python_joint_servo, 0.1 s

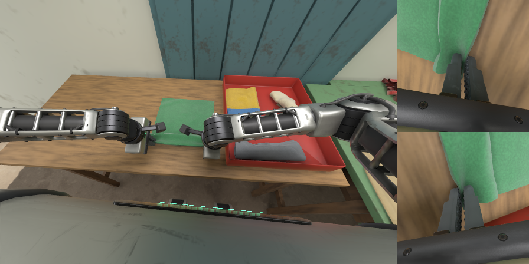R joints 66 21 -99 119 44 -86 10, 335 -12 819, 30 6 -95, 95 2 30, 6. L joints 62 64 -97 134 42 -69 -9, 331 205 820, 29 -6 -95, -96 -4 -29, 6. Torso joints 413. Base. Head 5 58. Camera 108 6 1271, 53 5 -85, 9 -100 0
right.servo_j([1.159, 0.363, -1.736, 2.072, 0.775, -1.493, 0.180])
right.gripper.move(0.006)
left.servo_j([1.087, 1.119, -1.691, 2.342, 0.729, -1.207, -0.152])
left.gripper.move(0.006)
torso.move(0.413)
base.move(0.000, 0.000, 0.000)
head.move(0.088, 1.011)

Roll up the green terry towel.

right.servo_j([1.165, 0.373, -1.696, 2.058, 0.898, -1.493, 0.134])
left.servo_j([1.119, 1.119, -1.676, 2.322, 0.884, -1.218, -0.221])
left.gripper.move(0.005)
